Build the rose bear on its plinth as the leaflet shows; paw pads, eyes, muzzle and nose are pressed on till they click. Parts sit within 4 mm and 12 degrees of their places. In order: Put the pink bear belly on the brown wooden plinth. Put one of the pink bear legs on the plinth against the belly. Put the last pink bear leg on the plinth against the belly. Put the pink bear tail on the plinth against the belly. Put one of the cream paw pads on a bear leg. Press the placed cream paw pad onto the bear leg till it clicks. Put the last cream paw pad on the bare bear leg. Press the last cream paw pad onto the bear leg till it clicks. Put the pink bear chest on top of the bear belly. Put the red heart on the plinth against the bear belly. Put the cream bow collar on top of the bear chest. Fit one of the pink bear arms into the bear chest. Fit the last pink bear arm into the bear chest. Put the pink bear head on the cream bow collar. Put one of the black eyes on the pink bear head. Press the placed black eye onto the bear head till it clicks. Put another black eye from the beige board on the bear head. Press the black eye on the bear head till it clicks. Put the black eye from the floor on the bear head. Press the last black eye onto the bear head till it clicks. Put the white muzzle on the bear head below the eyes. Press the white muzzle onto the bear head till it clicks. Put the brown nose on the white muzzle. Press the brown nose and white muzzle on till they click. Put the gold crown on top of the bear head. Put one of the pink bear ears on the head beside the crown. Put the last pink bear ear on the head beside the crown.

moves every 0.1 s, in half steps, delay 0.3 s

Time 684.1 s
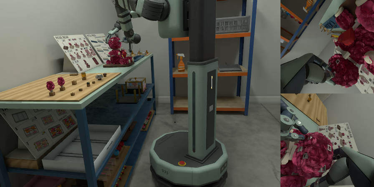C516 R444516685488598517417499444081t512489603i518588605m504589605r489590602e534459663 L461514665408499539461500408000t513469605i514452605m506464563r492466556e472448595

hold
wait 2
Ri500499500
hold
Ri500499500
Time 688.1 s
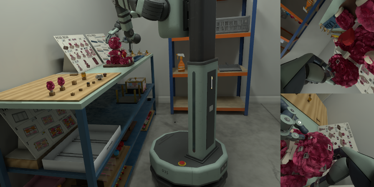C516 R444516685488598517417499444081t512489603i518591603m504589605r489590602e534459663 L461514665408499539461500408000t513469605i514452605m506464563r492466556e472448595

Ri500502498
Ri500502498
hold
hold
Ri500503498
Ri500503498
Ri500503498
Ri500503498
hold
Ri501503498
Ri501503498
Ri501503498
Ri501503498
Ri500503498
Ri500503498
Ri500502498
hold
hold
Ri501503498
hold
hold
hold
Ri500503498
Ri500503498
Ri500503498
hold
hold
hold
hold
hold
hold
hold
hold
hold
hold
hold
hold
hold
hold
hold
Ri501502498
Ri501502498
hold
hold
hold
hold
Ri500503498
Ri500503498
Ri500503498
hold
hold
hold
hold
hold
hold
hold
hold
hold
hold
hold
hold
hold
hold
hold
Ri501502498
Ri501502498
hold
hold
hold
hold
Ri500503498
Ri500503498
Ri500503498
hold
hold
hold
hold
hold
hold
hold
hold
hold
hold
hold
hold
hold
hold
hold
Ri501502498
Ri501502498
Ri501502498
hold
Ri500503498
Ri500503498
Ri500503498
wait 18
Ri501502498
hold
hold
hold
hold
hold
hold
Ri500503498
Ri500503498
Ri500503498
Ri500503498
Ri500503498
Ri500503498
hold
hold
Ri501503498
Ri501503498
Ri501503498
hold
hold
hold
hold
hold
hold
hold
hold
hold
hold
hold
hold
hold
Ri500502498
Ri500502498
Ri500502498
Ri500503498
Ri500503498
hold
hold
Ri501503498
Ri501503498
Ri501503498
Ri501503498
Ri501503498
hold
Ri500503498
Ri500503498
Ri500503498
hold
Ri501503498
Ri501503498
hold
hold
hold
Ri500504497
Ri500504497
Ri500503497
Ri500503498
Ri500499500
Ri500497502
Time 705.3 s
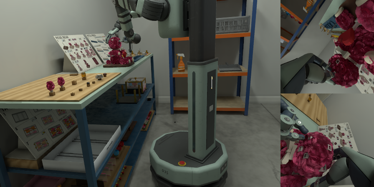C516 R444516685488598517417499444081t512489603i518591603m504589605r489590602e534459663 L461514665408499539461500408000t513469605i514452605m506464563r492466556e472448595

hold
hold
hold
hold
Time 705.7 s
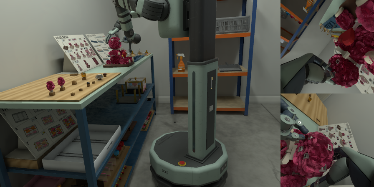C516 R444516685488598517417499444081t512489603i518592603m504589605r489590602e534459663 L461514665408499539461500408000t513469605i514452605m506464563r492466556e472448595

Ri500499500
hold
Ri500499500
hold
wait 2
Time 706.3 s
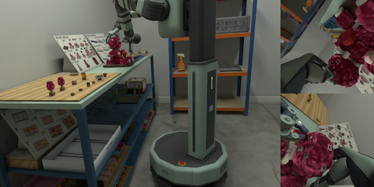C516 R444516685488598517417499444081t512490603i518589604m504589605r489590602e534459663 L461514665408499539461500408000t513469605i514452605m506464563r492466556e472448595

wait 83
R500498498 Lt500503500i499498501
R494498499 L503498497t500507500i499494501
R492500500 L512498491t500510499i499491500
R493500497 L521498485t500511500i500489500
R497496497 L521498485501498494500
R501498496 L517498486501496487500t500505500
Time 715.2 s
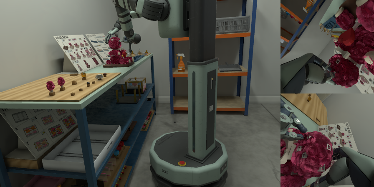C516 R443516686488598517417499444081t512490603i518589604m504589605r489590602e532461662 L461514665408499539461500408001t513471605i513450606m506464563r492466556e472448595

L512498487502492483500
L508496490505490476500
L507496492505490474500
L507496492505492476500
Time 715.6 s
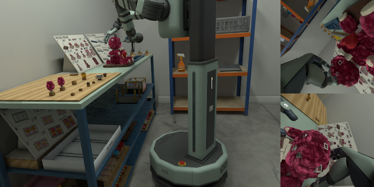C516 R441516686488598517417499444081t512490603i518589604m504589605r489590602e529467657 L465513662408503538462502407017t512481605i513440606m506464563r492466556e471448594

L506496490505492476500
L508496490505492474500
L506496490505492474500
L506496490505490476500
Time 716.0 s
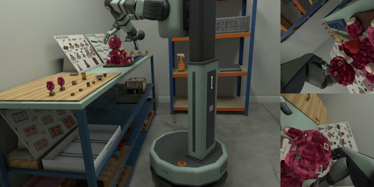C516 R440516686488598517417499444081t512490603i518589604m504589605r489590602e529467657 L467514660407519531470511405018t512482604i513439606m506464563r492466556e461456586

L506496490503490477500
L506496489503492475500e481578459
L506496489505492474500e488578462
L506496490505490476500e500578471
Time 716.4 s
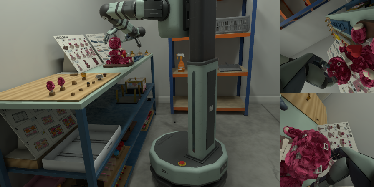C516 R440516686488598517417499444081t512490603i518589604m504589605r489590602e529467657 L468513658411536526480520404018t512482604i513439606m506464563r492466556e454469578

R507498496 L507496492505490476500e507580476
L507496492505492474500
L506496490505492474500
L506496490505490476500e522566489
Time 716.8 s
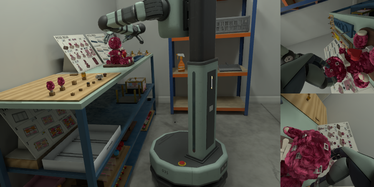C516 R440516685488598517417499444081t512490603i518589604m504589605r489590602e529467657 L469513656418553521492525404018t512482604i513439606m506464563r492466556e452486571

L507496492504492479500e525560492
L505498493502492481500e525552492
L505498493503494487500e520536496
L503500495502496491500e512524499
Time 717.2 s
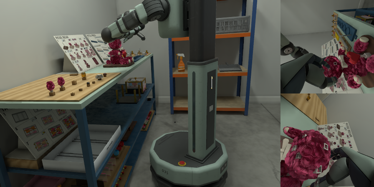C516 R440516686488598517417499444081t512490603i518589604m504589605r489590602e529467657 L471513654428567518504529404018t512482604i513439606m506464563r492466556e455502567

L502498498501498494500e510516500
L504496499501498496500e508510500
L504498499502498498500e504506501
Le502504502
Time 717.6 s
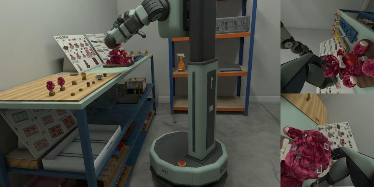C516 R440516686488598517417499444081t512490603i518589604m504589605r489590602e529467657 L471513653436575516511530405018t512482604i513439606m506464563r492466556e460510566

hold
hold
hold
hold
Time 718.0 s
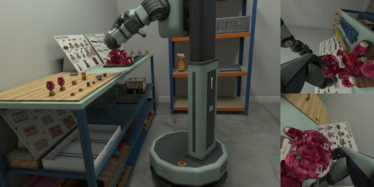C516 R440516686488598517417499444081t512490603i518589604m504589605r489590602e529467657 L471513653437576516513530406018t512482604i513439606m506464563r492466556e460511566

L504498499
L506498499
hold
hold
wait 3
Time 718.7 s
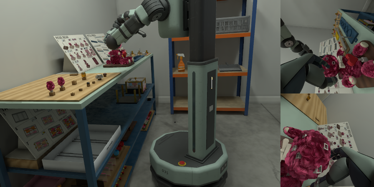C516 R440516686488598517417499444081t512490603i518589604m504589605r489590602e529467657 L472513653437576516513530406018t512482604i513439606m506464563r492466556e460511566

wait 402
L504500499
L514504497
L526508496
L534512499498500502500
L539518502499498506500
R508498498 L533526509497494515500
L523534520493492524500
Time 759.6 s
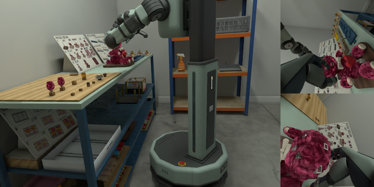C516 R440516686488598517417499444081t512490603i518589604m504589605r489590602e529467657 L475514652437576516513530406018t512482604i513439606m506464563r492466556e460509567

L518538527492490528500
L516540527492490530500
L516540527492490530500
R507498494 L516540525493490532500
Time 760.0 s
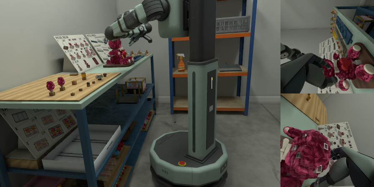C516 R440516686488598517417499444081t512490603i518589604m504589605r489590602e529467657 L481521655426567510513529405018t512482604i513439606m506464563r492466556e459498577

L517540523493490532500
L517536523492490530500
L514530519493490524500
L512524516496492519500
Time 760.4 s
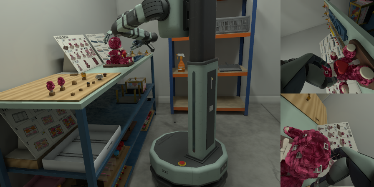C516 R441516686488598517417499444081t512490603i518589604m504589605r489590602e529467657 L483530661412547500514527405018t512482604i513439606m506464563r492466556e467492592

L508518510497496515500
L506512507498498509500
L503508503499498506500
L502506502499498504500
